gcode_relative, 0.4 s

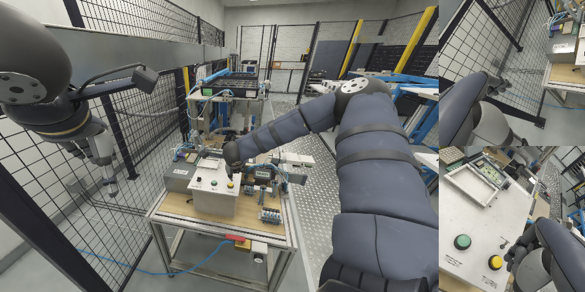R 532 -372 914, 1 -1 -100, 72 -69 1, 0, tips 21 44 80, 17 48 124, 6 44 74, -10 40 66, -22 38 60. L 442 -2 1178, 0 0 -100, -100 0 0, 96, tips 15 12 123, 21 -106 124, 4 -106 125, -13 -107 122, -28 -104 102. Camera 126 -49 1377, 72 -47 -51, -54 -84 0

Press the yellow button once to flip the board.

T1 G91 G1 X-8.7 Y-2.0 Z44.4
